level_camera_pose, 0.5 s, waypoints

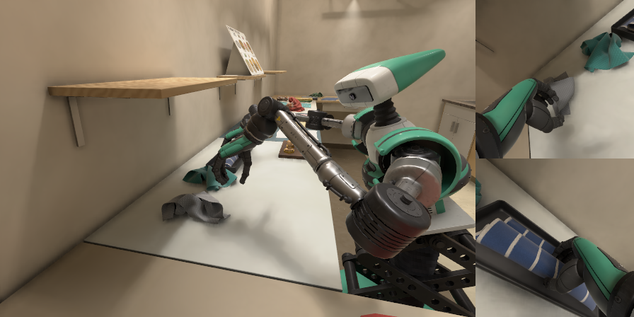R -23 383 1162, 0 100 0, -97 0 26, 45, tips 15 15 125, 21 75 125, 4 75 125, -12 75 122, -28 71 110. L -11 292 670, 0 100 0, 97 0 -26, 32, tips 15 -23 124, 21 -70 125, 4 -70 125, -13 -70 121, -28 -73 109. Base. Camera 406, 0 33 94, 100 0 0
R494596541500600500403500526045t500500500i500500500m500500500r500500500l500500500 L497573418500600500597500474032t500500500i500500500m500500500r500500500l500500500 B500500500

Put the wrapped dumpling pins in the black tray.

R494596541500600500403500526054t500496500i500507500m500508500r500509500l501512500 Ll500501500
